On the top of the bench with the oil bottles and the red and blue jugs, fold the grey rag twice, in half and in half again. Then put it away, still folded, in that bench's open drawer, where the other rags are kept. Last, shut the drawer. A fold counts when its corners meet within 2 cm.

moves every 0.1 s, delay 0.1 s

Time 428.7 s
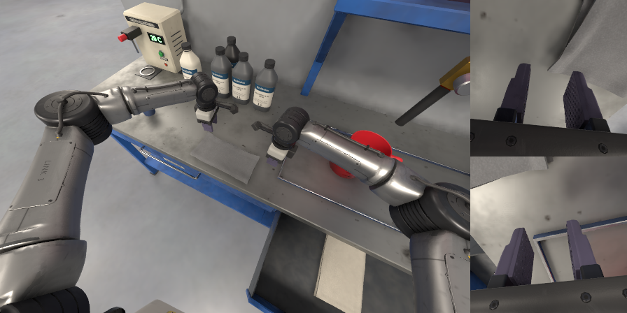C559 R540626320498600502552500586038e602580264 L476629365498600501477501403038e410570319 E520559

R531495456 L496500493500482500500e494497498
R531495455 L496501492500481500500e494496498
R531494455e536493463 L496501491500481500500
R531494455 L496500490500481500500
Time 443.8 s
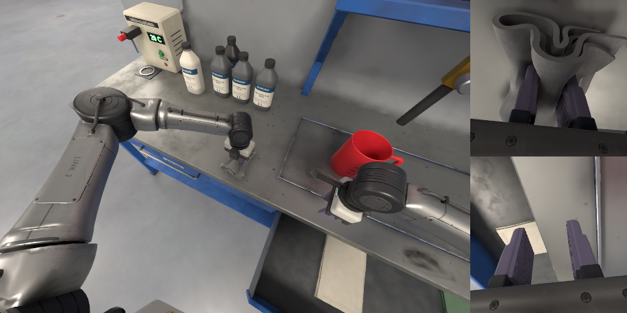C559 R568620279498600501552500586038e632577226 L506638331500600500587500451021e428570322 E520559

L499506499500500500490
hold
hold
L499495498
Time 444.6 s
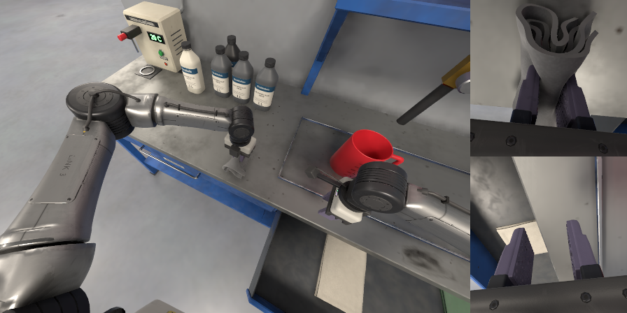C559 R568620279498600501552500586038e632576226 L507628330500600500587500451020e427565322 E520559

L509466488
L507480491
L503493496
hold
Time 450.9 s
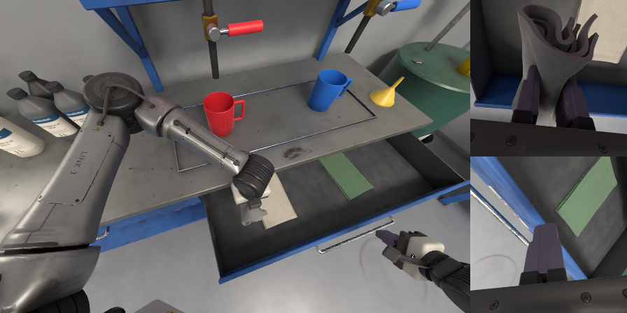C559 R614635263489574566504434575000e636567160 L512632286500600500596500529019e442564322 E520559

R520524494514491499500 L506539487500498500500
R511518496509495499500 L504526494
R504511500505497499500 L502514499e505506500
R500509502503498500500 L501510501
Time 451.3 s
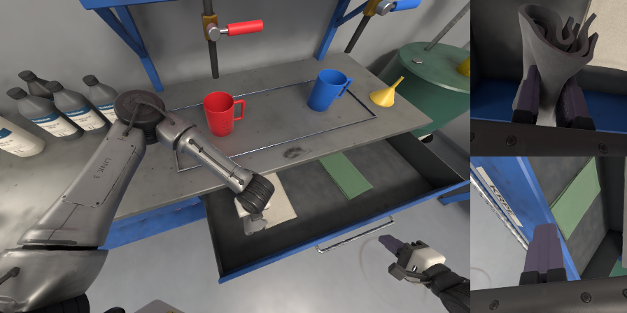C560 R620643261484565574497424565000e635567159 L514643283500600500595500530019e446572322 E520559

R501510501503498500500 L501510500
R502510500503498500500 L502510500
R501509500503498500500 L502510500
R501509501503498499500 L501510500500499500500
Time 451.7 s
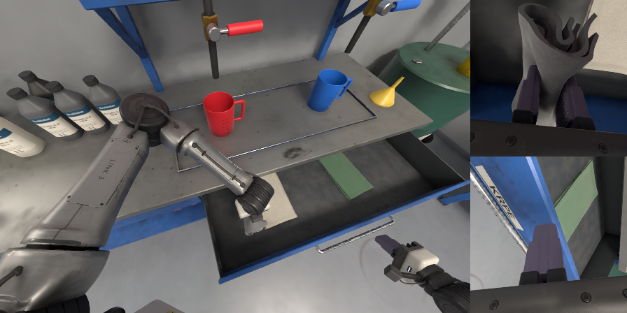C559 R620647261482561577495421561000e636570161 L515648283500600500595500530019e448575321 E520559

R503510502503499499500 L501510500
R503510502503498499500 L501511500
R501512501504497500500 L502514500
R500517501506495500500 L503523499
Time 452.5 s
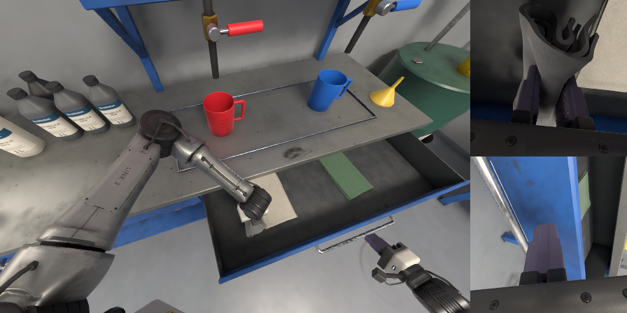C559 R620660263475550583487413548000e635584162 L515668282500600500595500530019e451588319 E520559

R500514499504498499500 L478532492
L479522493
L485515495
R501500501 L491510497
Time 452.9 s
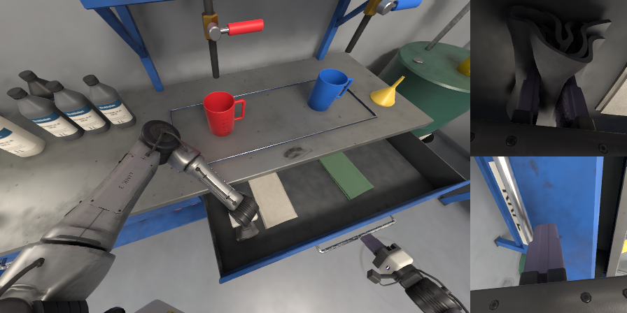C560 R620663263474547584485412545000e634589161 L508677279500600500595500530019e447594319 E520559

L495506498
hold
hold
hold
L498500500500500500540
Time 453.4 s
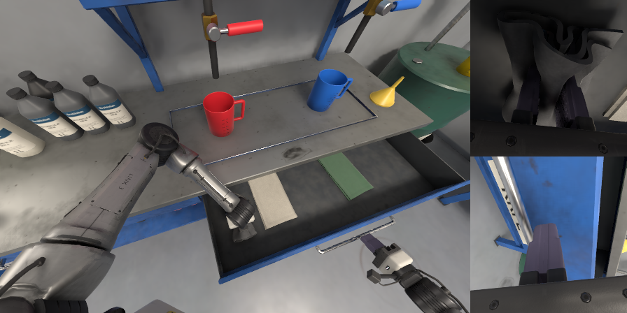C559 R620663263474547584485412545000e634590161 L506679278500600500595500530019e445596318 E520559

L496500499500500500540
L495501499500500500540
L495501498500499501540
L495501498500499501540
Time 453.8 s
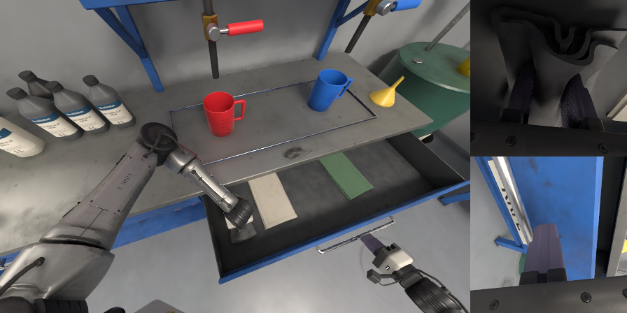C559 R620663263474547584485412545000e634589161 L505679278500600500595500530039e444596318 E520559

L494500498500500500537
L494500498
L495501499e492505499
L497501499e492508498
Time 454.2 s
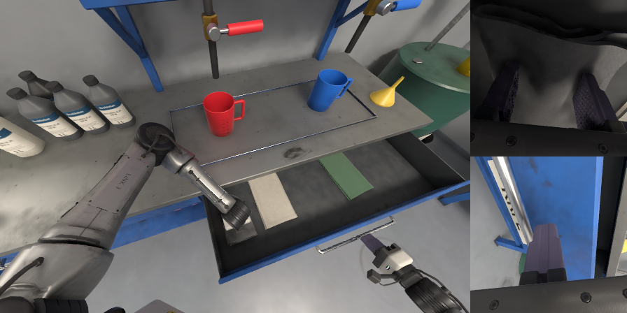C559 R620663263474547584485412545000e634590161 L502679277500600500595500530059e441597318 E520559

L498499499e492508498
L499490499
L499479500
L501465501
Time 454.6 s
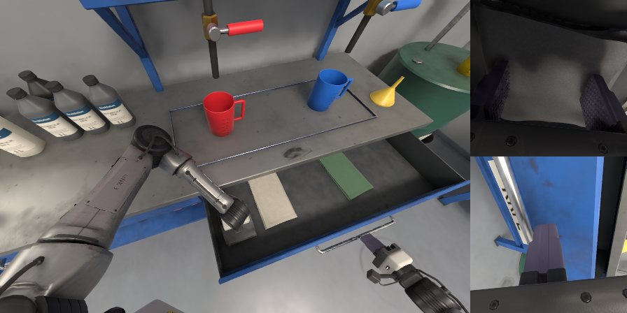C559 R620663263474547584485412545000e634589161 L502675277500600500595500530076e439596319 E520559

L500456501
L500450500e497467507
L500448500e499463506
L500447502e496463505
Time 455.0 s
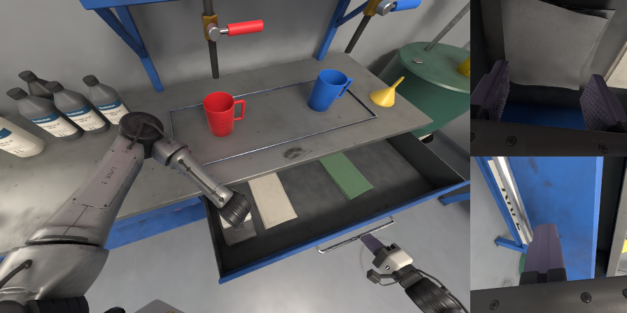C559 R620663263474547584485412545000e634590161 L502658277501600500595500530076e438588321 E520559

L499447505e493463503
L495450514
L492456524
L488467536
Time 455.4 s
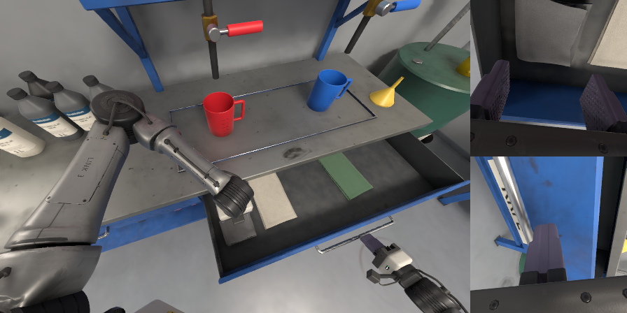C559 R620663263474547584485412545000e634590161 L500635283500600500595500530076e431569322 E520559

L486477544
L485486547
L485491546
L487495539
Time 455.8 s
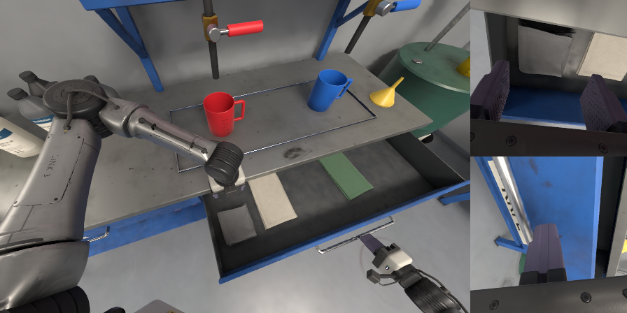C559 R620663263474547584485412545000e634590161 L494627301500600500595500530076e416564320 E520559

L490496530
L495498516e492495498
L498499506
hold
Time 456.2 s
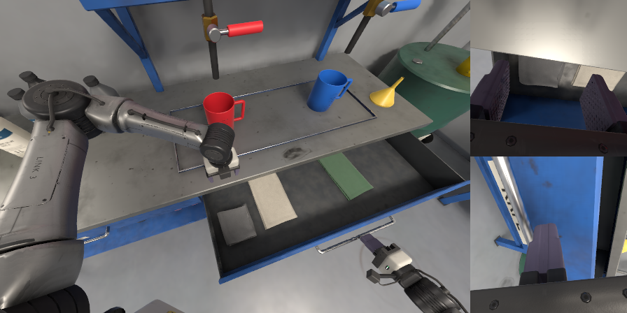C559 R620663263474547584485412545000e634590161 L491626309500600500595500530076e412564319 E520559

hold
R497500508
R494500517
R492500525
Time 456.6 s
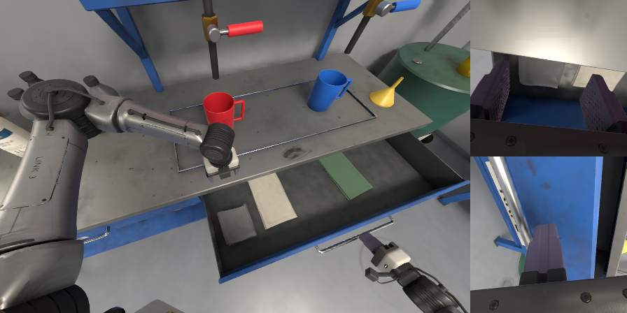C560 R619664266474547584485412545000e634592163 L491627309500600500595500530076e412563319 E520559

R491500530
R489500535
R487500542
R485500548
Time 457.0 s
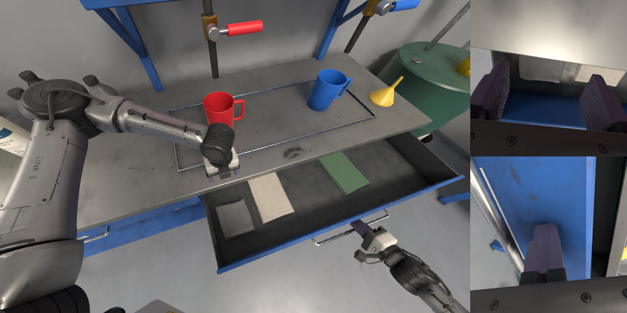C560 R615663280474547584485412545000e635597173 L491627309500600500595500530076e412563319 E520559

R484500551
R483500552
R483500552
R483499552
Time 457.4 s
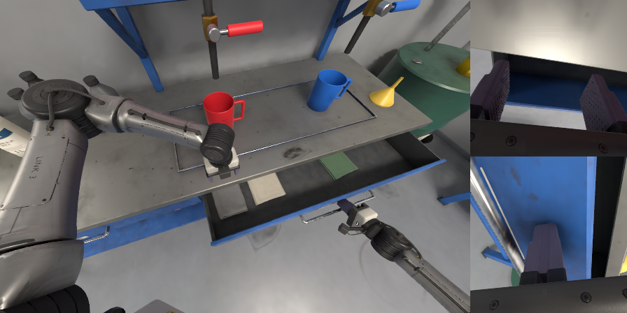C560 R609664300474547584485412545000e635601193 L491627309500600500595500530076e412563319 E520559

R483499552
R484499551
R484499548
R486499543
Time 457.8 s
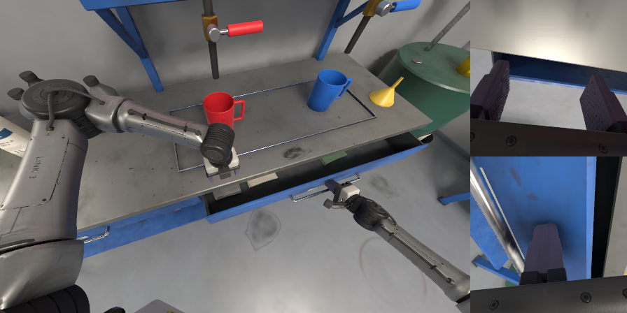C560 R602664321474547584485412545000e632602213 L491627309500600500595500530076e412563319 E520559

R488500538
R490500532
R491500526
R494500520
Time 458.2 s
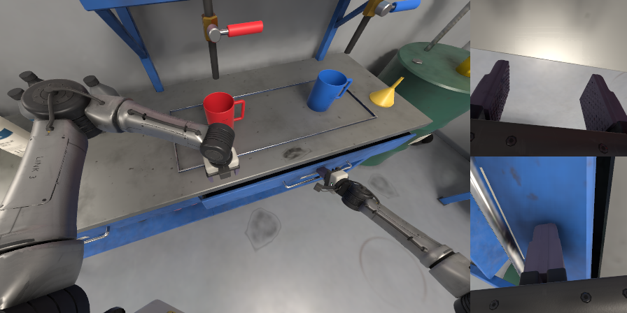C560 R598664334474547584485412545000e627602226 L491627309500600500595500530076e412563319 E520559

R495500514
R497500508
hold
hold
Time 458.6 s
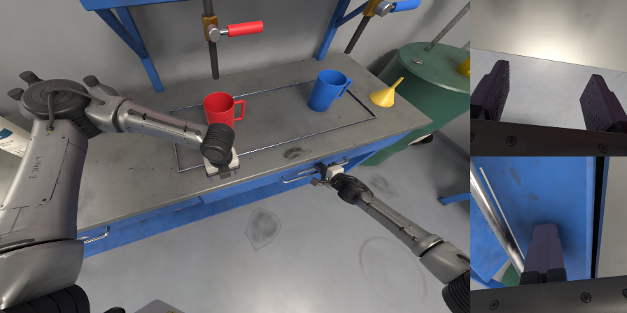C560 R597664338474547584485412545000e625602229 L491627309500600500595500530076e412563319 E520559

hold
R499500502
R499500503
L500500501
R499500504
hold
R499500504
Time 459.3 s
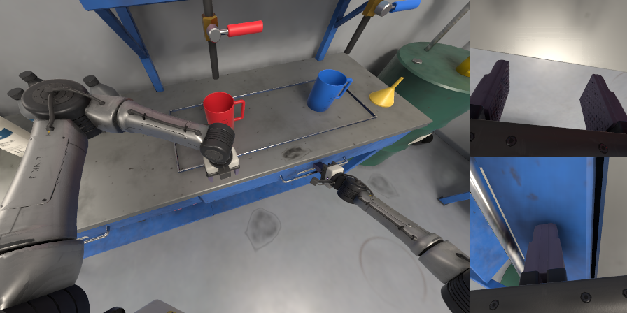C560 R597664338474547584485412545000e625602230 L491627309500600500595500530076e412563319 E520559

R499500503
R499500503
R499500503
R499500504
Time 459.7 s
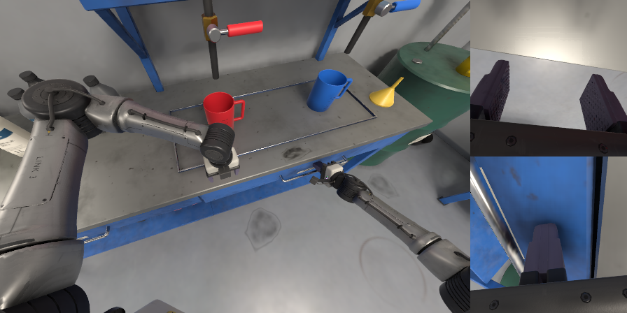C560 R596664339474547584485412545000e624602230 L491627309500600500595500530076e412563319 E520559

hold
R499500503
R499500503
R499500504
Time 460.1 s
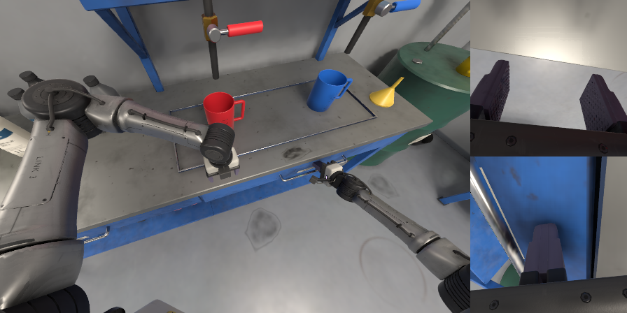C560 R596664340474547584485412545000e624602231 L491627309500600500595500530076e412563319 E520559

hold
R499500504
hold
R499500503
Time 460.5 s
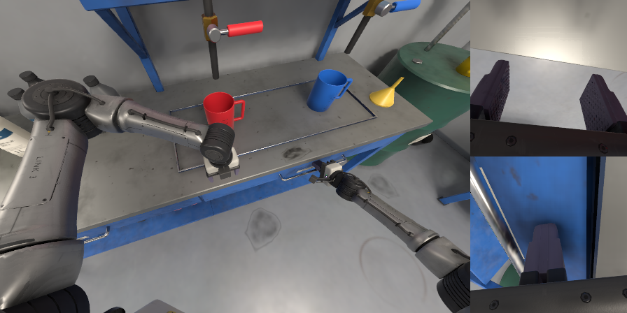C560 R596664340474547584485412545000e624602232 L491627309500600500595500530076e412563319 E520559

R499500503
R499500504
R499500504
R499500504
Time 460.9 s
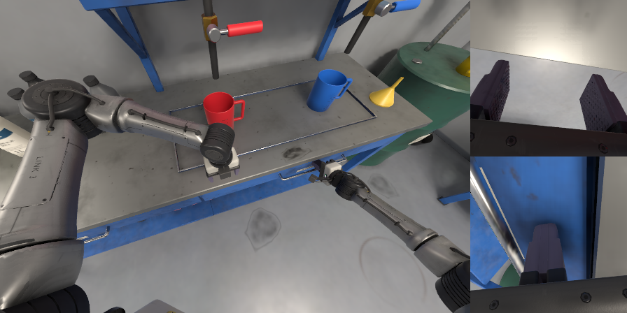C560 R596664341474547584485412545000e623602233 L491627309500600500595500530076e412563319 E520559

R499500503
R500500501
hold
hold
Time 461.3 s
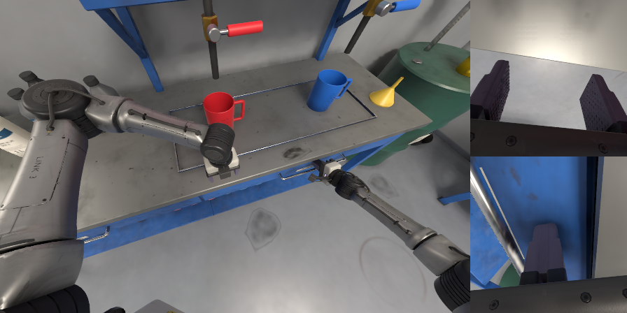C560 R596664341474547584485412545000e623602233 L491627309500600500595500530076e412563319 E520559

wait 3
R502496491500500500540
R506493480500500500540
R512490468500500500540
R513489461500500500540
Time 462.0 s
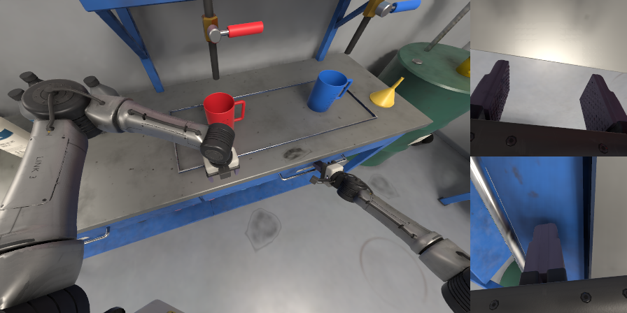C559 R596662338474547584486412545000e626601229 L491626310500600500595500530076e412563319 E520559

R513487460500500500540
R512488462500500500540
R510489469500499501540
R508492475500499501540
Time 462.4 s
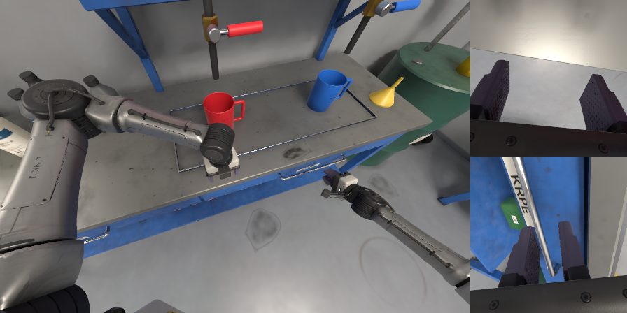C559 R602656320474547584485412545033e634596210 L491627309500600500595500530076e412563319 E520559

R504495487500500500540
R501499495500500500540
R500500501500500500539
hold
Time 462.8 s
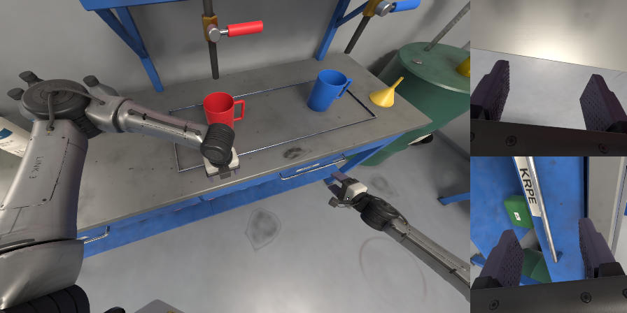C559 R604655315473547584486412545069e635595207 L491627309500600500595500530076e412563319 E520559

hold
hold
hold
hold
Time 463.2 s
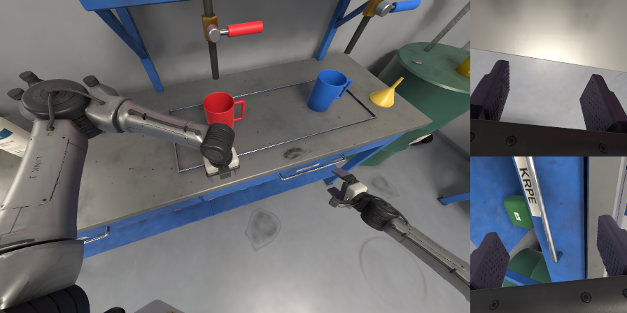C559 R604655315474547584486412545094e635594207 L491627309500600500595500530076e412563319 E520559

hold
hold
hold
hold
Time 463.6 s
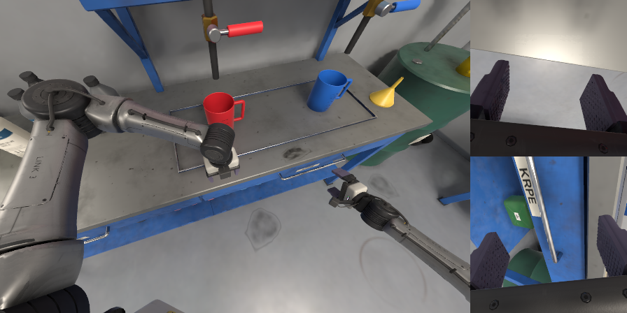C559 R604655315474547584486412545094e635594207 L491627309500600500595500530076e412563319 E520559

hold
hold
hold
hold
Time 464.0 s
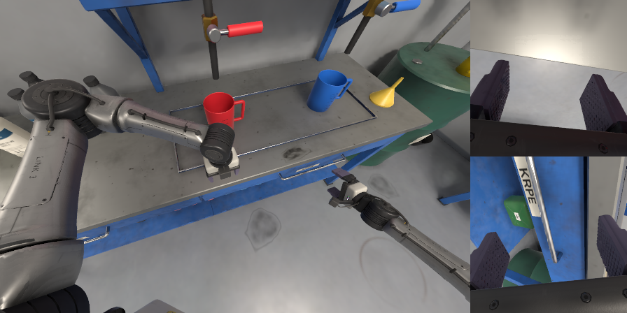C559 R604655315474547584486412545094e635594207 L491627309500600500595500530076e412563319 E520559

done
